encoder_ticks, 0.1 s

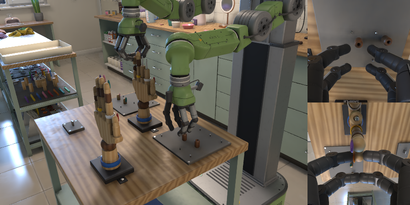R joints -18 11 62 44 116 151 134, 565 -47 1017, 6 0 -100, 100 2 6, 11, tips 18 -13 130, 18 13 131, -18 7 127, -18 -6 127. L joints 0 -4 65 30 36 -111 -54, 542 200 842, 0 0 -100, -1 100 0, 26, tips 18 21 147, 18 -21 147, -18 -20 146, -18 20 146. Torso joints 755. Base. Camera 1010 800 1269, -48 -78 -40, -84 54 -5
1845,2174,2751,2553,3369,3767,3568,11,18,-13,130,18,13,131,-18,7,127,-18,-6,127,2050,2007,2787,2388,2457,786,1439,26,18,21,147,18,-21,147,-18,-20,146,-18,20,146,755,0,0,2048

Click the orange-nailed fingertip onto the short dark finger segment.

1846,2175,2747,2555,3371,3764,3570,0,18,0,122,18,-8,117,-18,-6,119,-18,7,119,2050,2008,2785,2387,2457,786,1439,25,18,20,147,18,-20,147,-18,-20,146,-18,20,146,756,0,0,2048
